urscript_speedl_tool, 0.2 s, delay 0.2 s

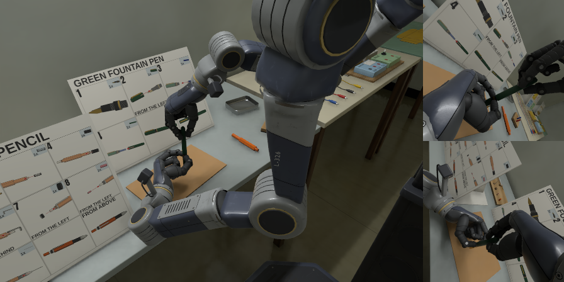R -72 435 616, 4 100 3, -100 4 -2, 3, tips 15 37 124, 24 55 126, 6 55 125, -9 40 60, -21 39 54. L -67 512 621, 72 -5 69, 68 -11 -72, 0, tips 17 -35 106, 19 -56 108, 6 -45 63, -10 -43 57, -20 -38 54. Base. Camera 611, 0 60 80, 100 0 0

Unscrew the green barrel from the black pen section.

speedl(in_tool([-0.002, -0.003, 0.005, 0.02, 0.00, -1.96]), a=5) # right
rq_move(255) # right
set_thumb([0.000, 0.000, 0.000]) # right
set_index([0.000, 0.000, 0.000]) # right
set_middle([0.000, 0.000, 0.000]) # right
set_ring([-0.005, 0.004, -0.007]) # right
set_little([0.000, 0.000, 0.000]) # right
speedl(in_tool([0.000, 0.000, 0.000, 0.00, 0.00, 0.00]), a=5) # left
rq_move(255) # left
set_thumb([0.000, 0.000, 0.000]) # left
set_index([0.000, 0.000, 0.000]) # left
set_middle([0.000, 0.000, 0.000]) # left
set_ring([0.000, 0.000, 0.000]) # left
set_little([0.000, 0.000, 0.000]) # left
set_base([0.000, 0.000, 0.00])
